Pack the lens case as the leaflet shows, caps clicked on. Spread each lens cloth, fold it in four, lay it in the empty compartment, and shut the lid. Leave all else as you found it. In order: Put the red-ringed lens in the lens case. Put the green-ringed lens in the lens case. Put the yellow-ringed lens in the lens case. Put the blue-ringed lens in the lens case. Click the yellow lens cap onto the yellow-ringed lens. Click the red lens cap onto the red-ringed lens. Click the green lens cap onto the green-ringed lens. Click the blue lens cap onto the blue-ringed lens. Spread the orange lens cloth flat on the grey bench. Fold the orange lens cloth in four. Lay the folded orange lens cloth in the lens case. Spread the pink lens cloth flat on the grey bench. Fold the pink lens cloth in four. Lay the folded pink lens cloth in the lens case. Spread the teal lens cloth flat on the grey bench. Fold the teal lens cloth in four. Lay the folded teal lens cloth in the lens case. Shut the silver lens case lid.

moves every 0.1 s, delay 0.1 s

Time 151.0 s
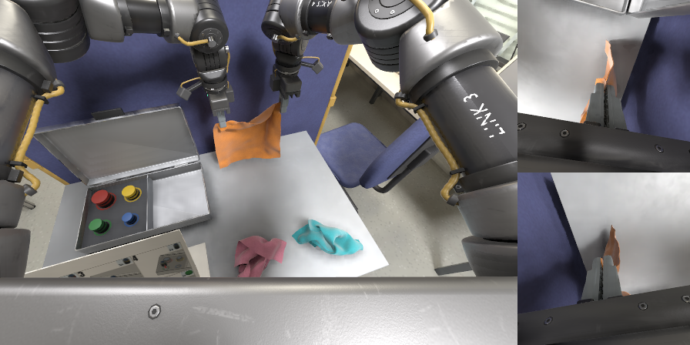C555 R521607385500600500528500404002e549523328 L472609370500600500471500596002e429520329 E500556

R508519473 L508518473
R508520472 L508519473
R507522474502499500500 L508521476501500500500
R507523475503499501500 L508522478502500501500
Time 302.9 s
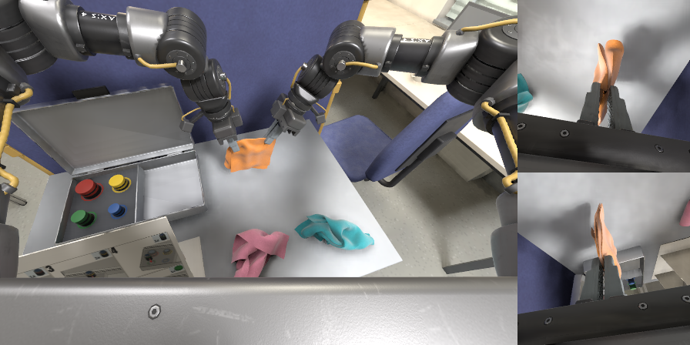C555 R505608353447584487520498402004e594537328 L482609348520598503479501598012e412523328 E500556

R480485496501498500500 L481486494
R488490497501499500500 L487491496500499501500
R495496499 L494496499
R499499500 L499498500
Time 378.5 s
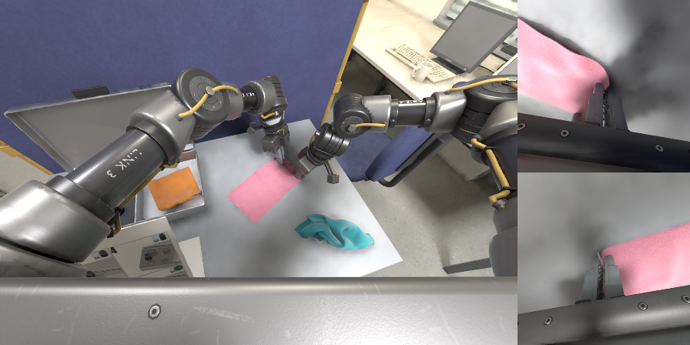C555 R536646347477597512425490434005e606556323 L522646362524594475553509584004e471556326 E500556

L500499500
hold
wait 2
R499496499 L499496499500501500500
R498491498499500501500 L498491498
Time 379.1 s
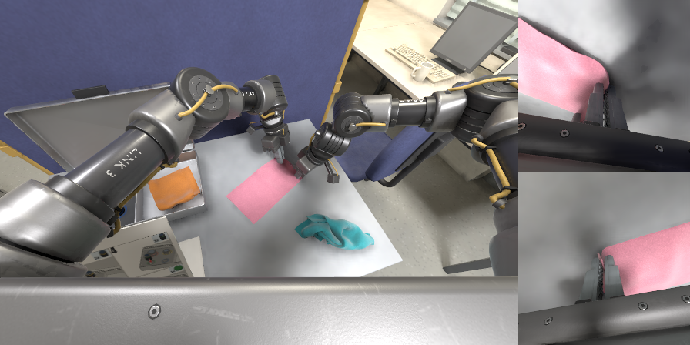C555 R536646347477597512425490434005e606556323 L522646362524594475553509584004e471555326 E500556

R496484497 L496485496500502500500
R495481495498499502500 L495481494500503500500
R493479493 L494479492499504499500
R492480492499499501500 L492479492
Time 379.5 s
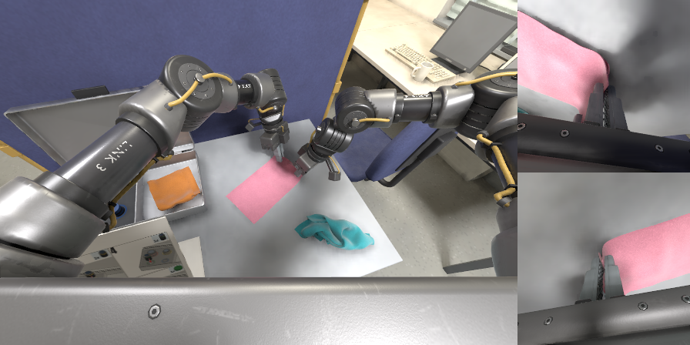C555 R534640345475596510426488434005e607552323 L520640361523594475556508582004e466549328 E500556

R491481491e495485503 L490481490499503499500
R490482490499499501500 L489481490
R488483489500499500500 L488483489500503499500
R488485488501499499500 L488485488500503498500
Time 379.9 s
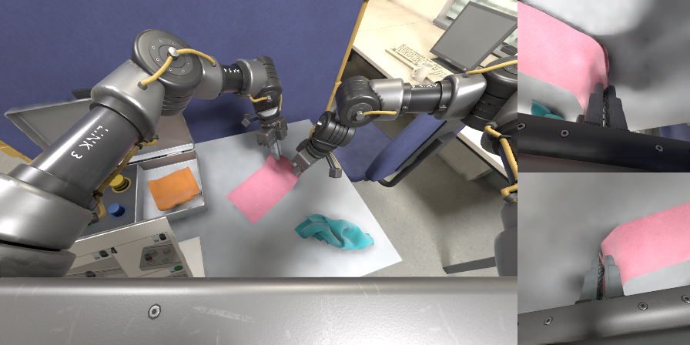C555 R531633342474596509427486433005e605548324 L517633357524593473559508581004e458541331 E500556

R487487488502499498500 L487487487500504498500
R487489488502499498500 L486488486500503498500
R486491487502499497500 L485490485501503498500
R486492486502499497500 L485492485501503498500
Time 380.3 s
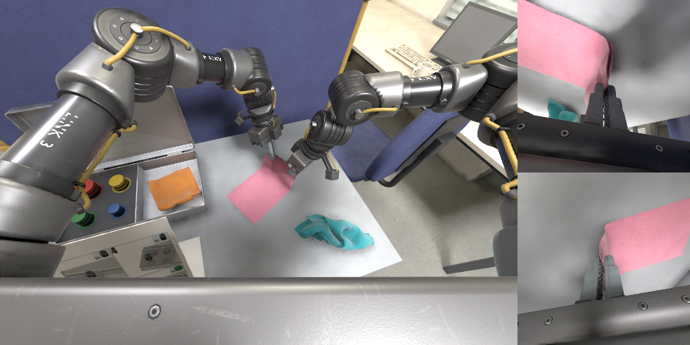C555 R526629338476596511427489432005e601545326 L512629353525593473562506578004e450537332 E500556

R485495485502499496500 L484495485501503498500
R484497485503499496500 L484497485502503498500
R484499485503499495500 L484499484502502498500
R485500484503499495500e467490508 L484500484502502498500
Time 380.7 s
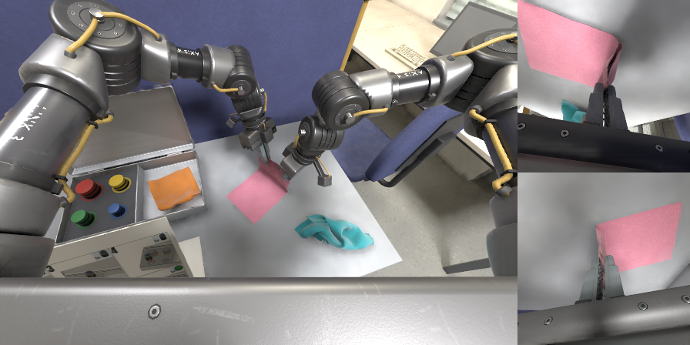C555 R520626331481597514428496431005e589541330 L505627346526593474565502576004e436534333 E500556

R485502484502499496500 L484502485502502498500
R485504485501499497500 L485504485503503498500
R485506485501499498500e469493503 L485507485503503497500
R486508486501499498500e469490502 L485508486502502497500e477503498
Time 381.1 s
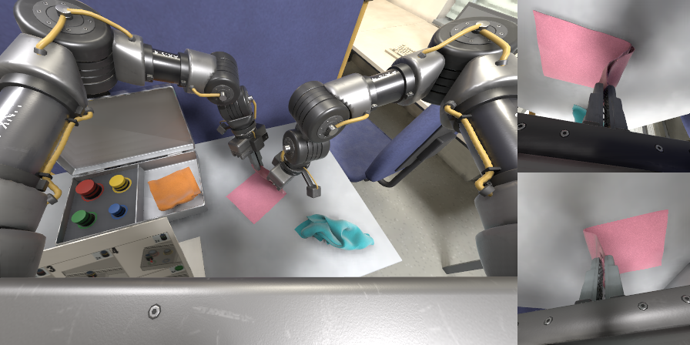C555 R514628326486598516429501430005e576539332 L499628341528593477568498574004e427535332 E500556

R486509486501499498500e469494502 L485509486502502497500e480503497
R487510487501499498500 L486509487503502498500
R488513487501499498500 L488512487503502498500
R489514488501499498500 L488514488503502498500
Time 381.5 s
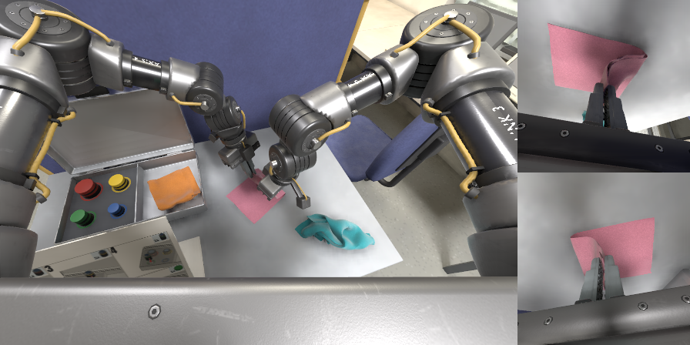C555 R509630320488598517429504429005e565538333 L494631335531593479569493572004e420535332 E500556

R489515489500499497500 L488516488503502499500
R489516489 L488516488503502499500
R489517489500499498500 L489517489503502499500
R491517490500499498500 L490517491503502499500
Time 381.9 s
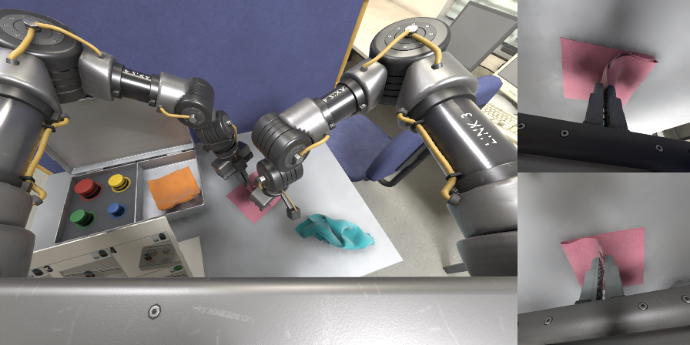C555 R504636316491598517430506428005e556543332 L489637331532593482571489569004e414540331 E500556

R493513493 L493514493
R496509496 L496509496502501500500
R499505498 L498504498
hold
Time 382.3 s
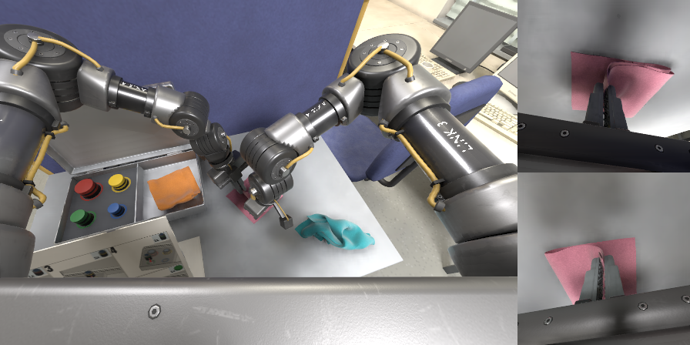C555 R502641314492598517431507428005e552547332 L487642328533593484572486568004e412542331 E500556

hold
hold
R497503500500499499500 L497503501501500501500
R494506500500498500500 L495505501502499502500
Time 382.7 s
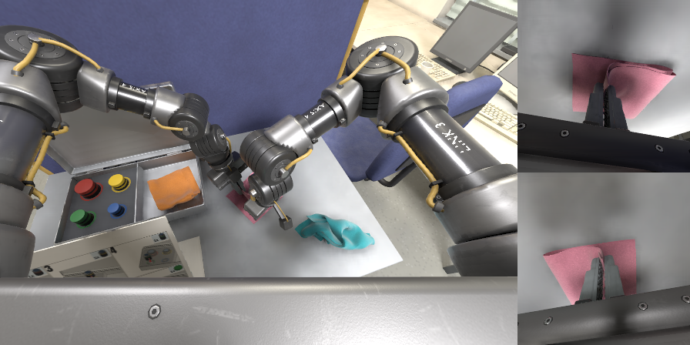C555 R502642314492598517431507428005e552547332 L486642328533593484572486568004e412542331 E500556

R494507499499498500500 L495506500502499503500
R496505498498499501514 L496505498500500503515
R497503497497500502507 L496504497498500504508
R496502496497500504519 L495503496496500505517
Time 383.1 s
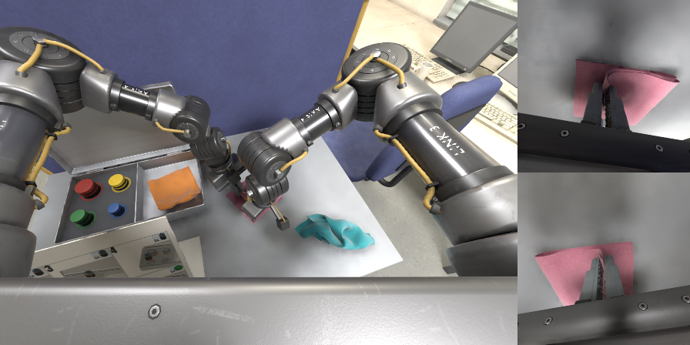C555 R500644313491598515432505426016e552550332 L484644328529595485572489568018e414543331 E500556

R494502494497500503500 L494502494495500506500
R493501492498500502512 L492501492494500505514
R492501491498500502500 L491501492496500504500
R491500492498500502500 L491500492497500503500
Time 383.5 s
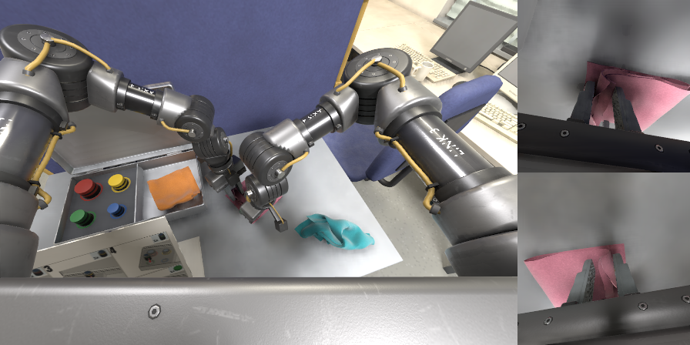C555 R497645311488599512432501426026e552551332 L482645326523595479573498569026e415542332 E500556

R491500492498500502500 L492500492e497496500
R492500493498500502500 L493500493e496497499
R493500493 L493500493e494496499
R493499494 L493499493e494499498
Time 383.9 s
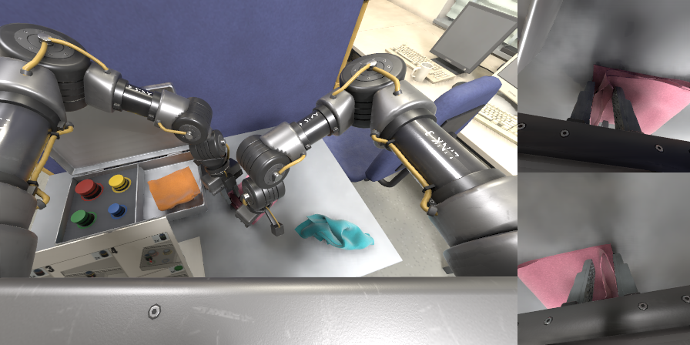C555 R494645308485598509432496426026e551553332 L478645323521595478573500569026e414542331 E500556

R494495495 L494495495e493496498
R496491496500500500505 L496491497500500500505
R499485498 L499485499
R501483500e499482501 L501483500
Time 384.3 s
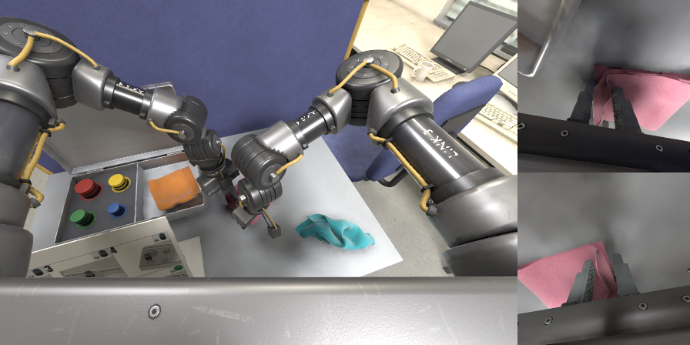C555 R492642306485598509432496426031e549550332 L477642321521595478573500569026e412539331 E500556

R501487501500500500497 L501487500
L500494500500500500497
hold
hold
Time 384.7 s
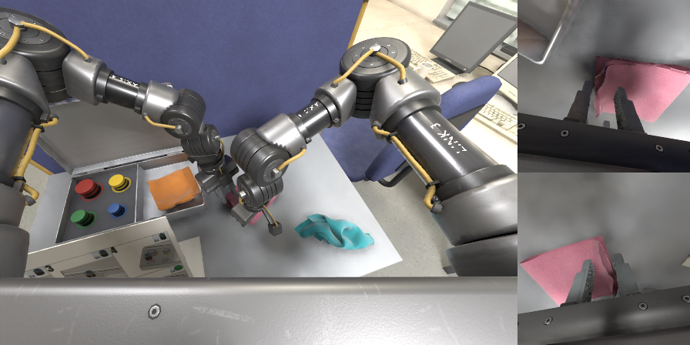C555 R492639306485598509432496426028e549547332 L477639321521595478573500569031e412537330 E500556

L501500500500500500507
hold
hold
hold
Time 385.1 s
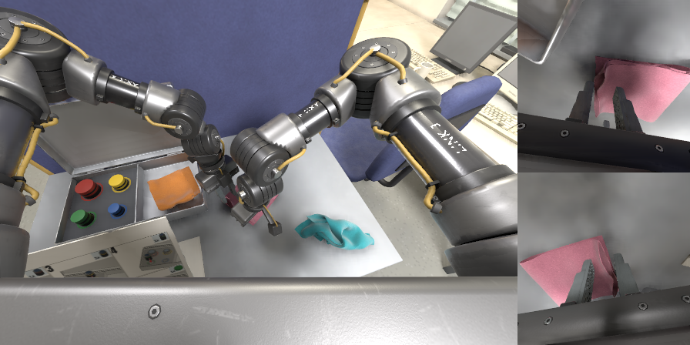C555 R492639306485598509432496426028e549547332 L477639321521595478573500569028e412537330 E500556

R504499504501500502505 L503499504500499501500
R508498509503499504506 L507498509500498502506
R514497516505499507500 L513497516500497503500
R518496520506499509510 L517497520500497503504
R520496523506500510500 L518497523500497504500
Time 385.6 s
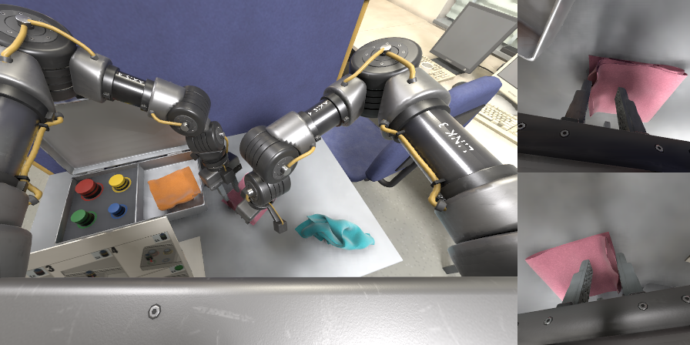C555 R496638311479597513433496426038e560548333 L480638326519596478571502571038e418536332 E500556

R520497523506499511500 L517498523500496504500
R519500523506499510500 L517500522500496504500
R520502523506499509503 L517503522500496504503
R520503523506499509500 L518504522500497503500
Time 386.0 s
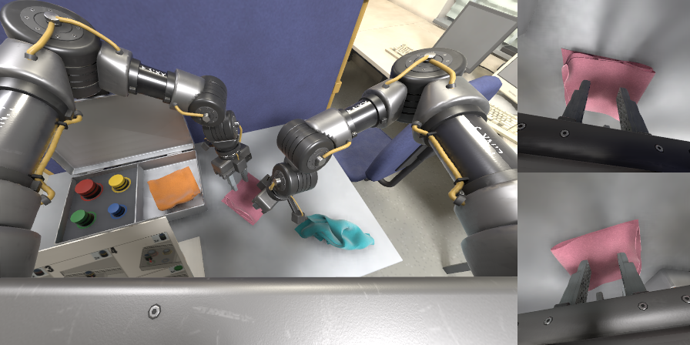C555 R502637318467592520435493425038e576552332 L486637333515596479567506574038e425536332 E500556

R520503522505500509500 L516504521500497503500
R516503518504500507500 L513504517
R510502512503500504500 L509503511500498502500
R504501506502500502500
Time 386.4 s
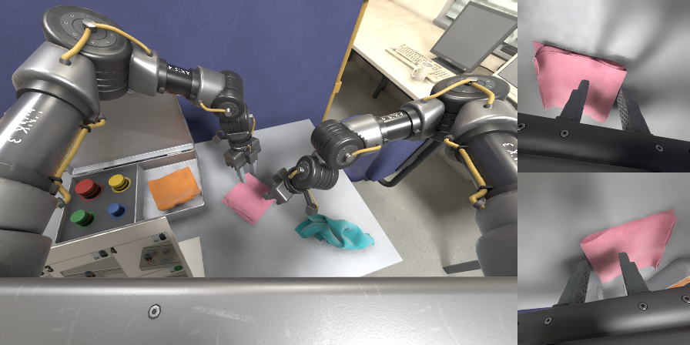C555 R510638327457586526436491424041e598561326 L493639342512597479564509576041e436538333 E500556

L500500502501499500504
L499500500501500500500
hold
L500500500500500500497
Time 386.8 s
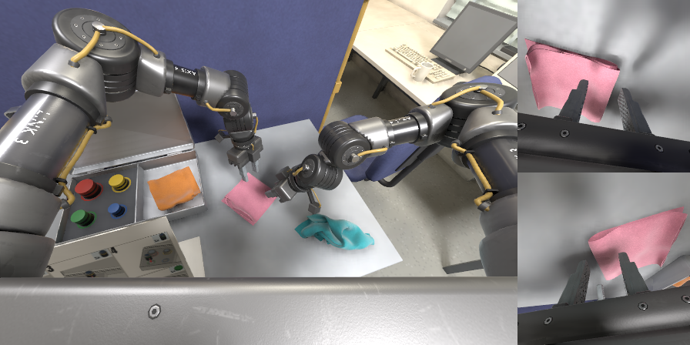C555 R511639328456586527436491424041e601561325 L494640342512597479563509577045e437539333 E500556

L500500500
hold
hold
hold
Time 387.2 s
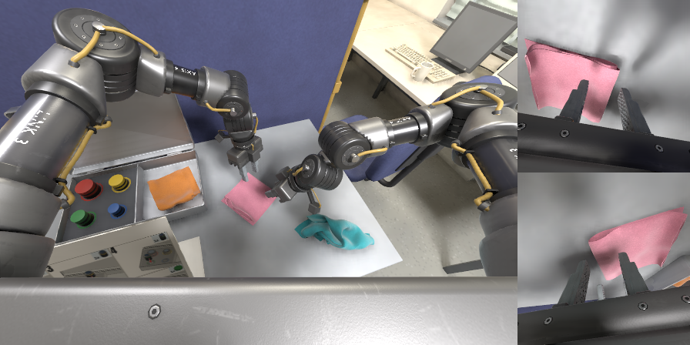C555 R511639328456586527436491424041e600561325 L493640343512597479563509577042e437539333 E500556

hold
R500505500 L500505500e503500500
R500511500 L500511500
R500515500e501511498 L500514500
R500514500 L500514500
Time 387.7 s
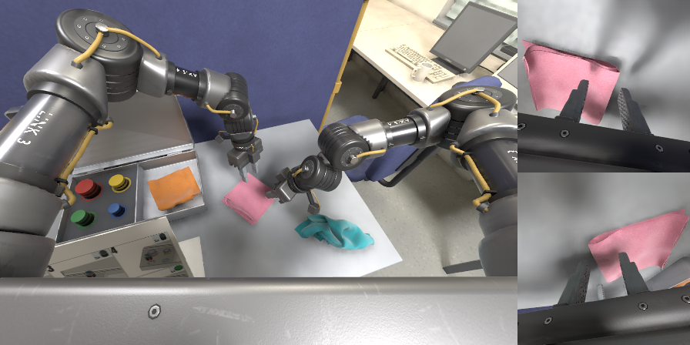C555 R511641328456586527436491424041e601563325 L493642343512597479563509577042e438539333 E500556

R500511500 L500511500
R500508500 L500509500
R500506499 L500506500
R500505499500500500495 L500505499500500500494
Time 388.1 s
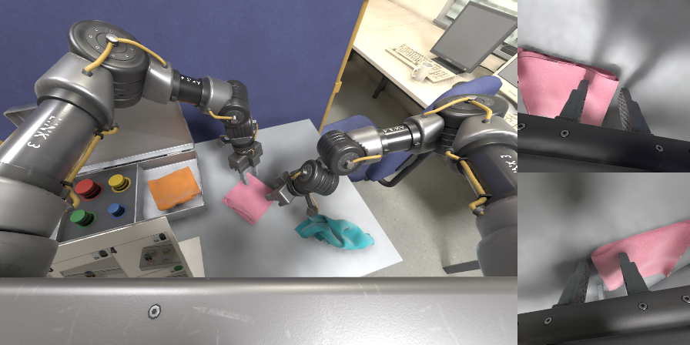C555 R511645328456586527436491424041e601567324 L494646343512597479563509577042e439543334 E500556

R499502499 L499503499
R498500499500500501490 L498502497499500501489
R497500498 L498502497
R498500498499500500492 L498502497500500500492
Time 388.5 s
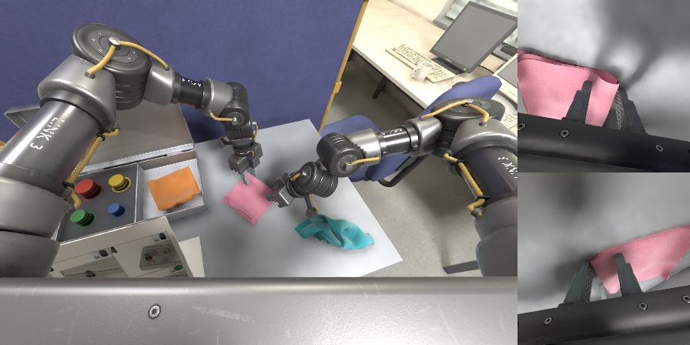C555 R511646328455585527436491424031e601568324 L493647342511597479563510577031e439543334 E500556

R498500497 L498501497
R497500497500500500495 L498501497500500499495
R497499497 L497502497
R498499497500500500495 L497502497500500500493
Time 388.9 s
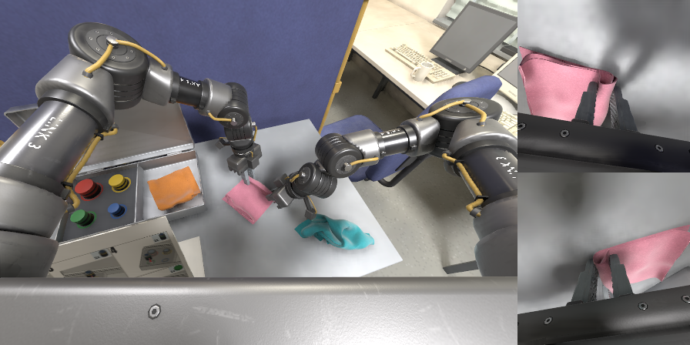C555 R510646327455586526436490424018e600568324 L493646341511597479563510577019e438543334 E500556

R498499497 L497502497
R498500497500500500493 L497502497500500500492
R497500498 L497501497500500500492
R497500497 L497501496
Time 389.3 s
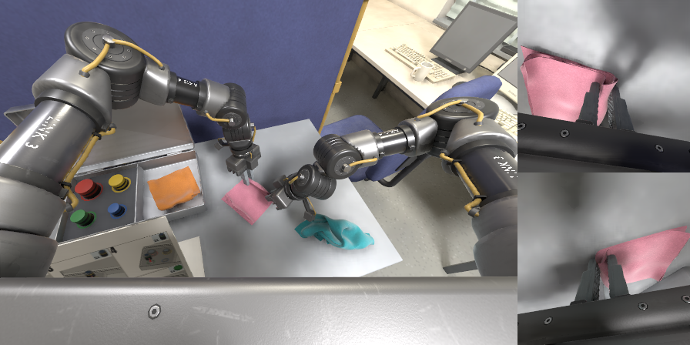C555 R509646326455585527436490424012e599568324 L492646340511597479563509577014e436543334 E500556

R498499497 L497501497
R498499497500500500494 L497501497500500500493
L498500498
R499499499 L499499498
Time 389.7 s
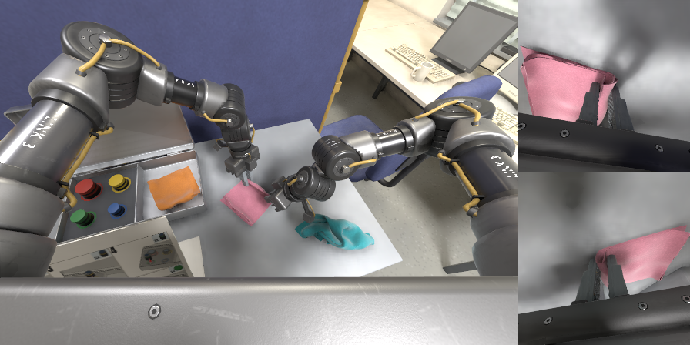C555 R508646325455585527436490424011e597568325 L491646339511597479563509577014e435542334 E500556

R500498500 L499499499
R500497500 L499498500
hold
R500499500 L500499500
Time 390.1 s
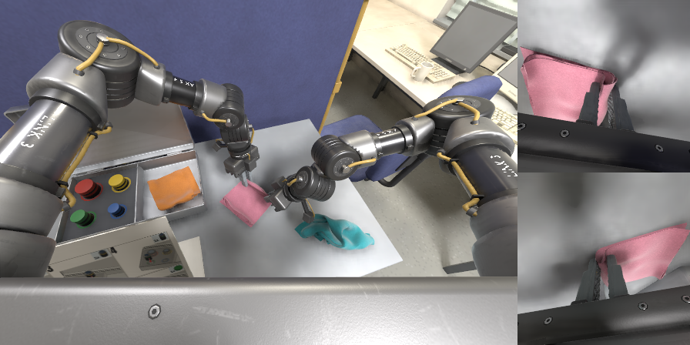C555 R508645324455585527436490424011e597568325 L490646339511597479563509577013e435542334 E500556

hold
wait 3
R499495499 L499496499
R498489497 L498490498
R497483496 L496483496
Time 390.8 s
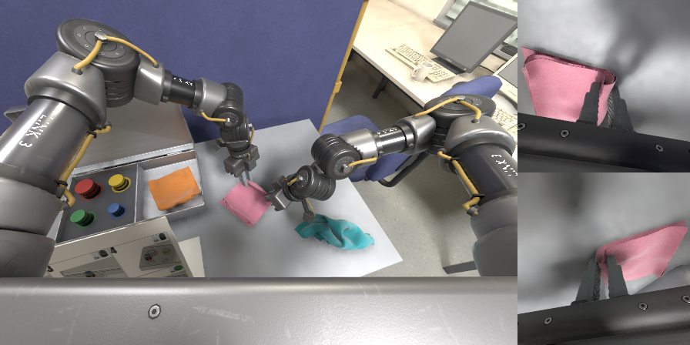C555 R508643324455585527436490424011e596566326 L490644338511597479563509577013e434541333 E500556

R495479495500499500500 L494478494
R494476495 L493476494500499500500
R493476496500498499500e484470508 L493476495
R493476497501497499500 L493476496501498499500
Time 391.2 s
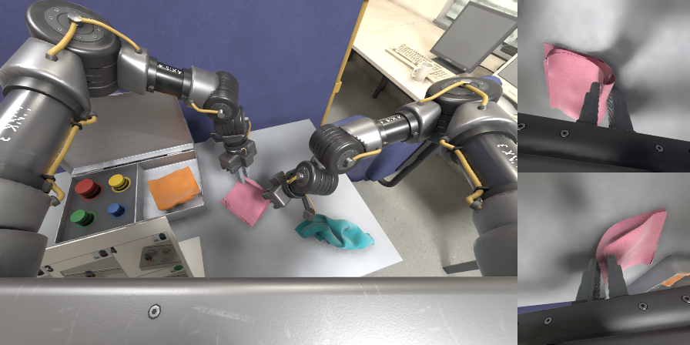C555 R506634322455585526437491423011e592557328 L488636337511597479563509577013e430535333 E500556

R493476499501496498500 L492476497501497499500e484479495
R492477500501496499500 L490477498501496499500
R491477502501496499500 L490476499501496499500
R490478504502495499500 L488478500501494499500
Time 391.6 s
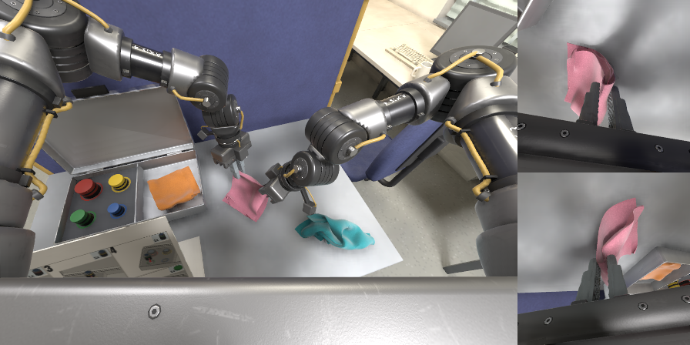C555 R503625323455586525441493420011e588547330 L484626336514597482559507580013e423527331 E500556

R489478506502493499500 L487479501501493499500
R488480509501491499500 L484481502501491499500
R487481511501490499500 L483481503501491499500
R487481512501490500500 L483481504502490499500
